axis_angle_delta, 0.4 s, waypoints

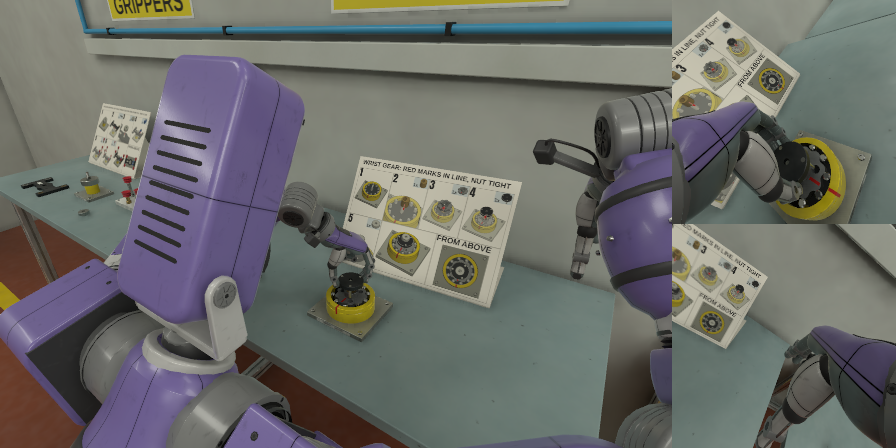R 527 -340 1170, 0 0 -100, 100 0 0, 96, tips 15 -12 123, 21 106 124, 4 106 125, -13 107 122. L 530 62 952, 0 0 -100, -83 55 0, 49, tips 15 -14 124, 24 -79 125, 6 -78 125, -10 -42 56. Base. Camera -48 -334 1463, 71 53 -47, 59 -81 -2

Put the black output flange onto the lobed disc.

right position: 0.0 0.0 0.0; thumb: 0.0 0.0 0.0
left position: 0.0 0.0 -0.9; gripper: 3.5; thumb: 0.2 -2.1 -0.3; index: -0.1 1.2 -0.2; middle: 0.0 1.1 -0.3; ring: 0.0 0.0 0.1
base: 0.0 0.0 0.0
